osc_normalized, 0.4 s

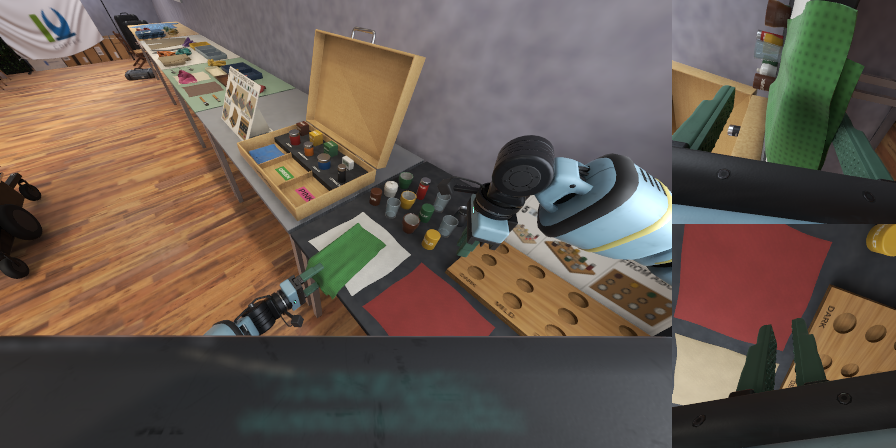R 381 -279 1034, 0 -1 -100, 94 -35 1, 16. L 437 51 803, 63 -78 0, 0 0 -100, 83. Base. Head 0 49. Camera 94 0 1437, 66 0 -75, 0 -100 0

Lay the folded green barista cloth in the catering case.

[0.000, 0.000, 0.000, 0.000, 0.000, 0.000, 0.71, -0.039, 0.043, 0.013, 0.000, 0.000, 0.000, -0.43, 0.000, 0.000, 0.000, 0.000, 0.000]
